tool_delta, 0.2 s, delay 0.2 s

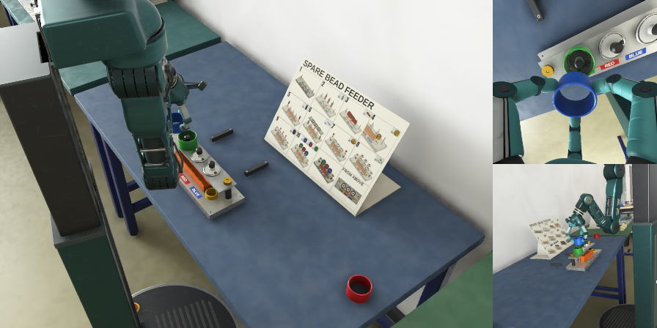R -223 917 1155, 0 100 0, -33 0 -94, 53, tips 0 -35 144, 30 17 142, -30 17 142. Base. Camera 1078, -1 69 73, 100 1 0

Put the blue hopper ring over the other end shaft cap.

R500500500500500500486t500510496i488493495m511494496 B494500470
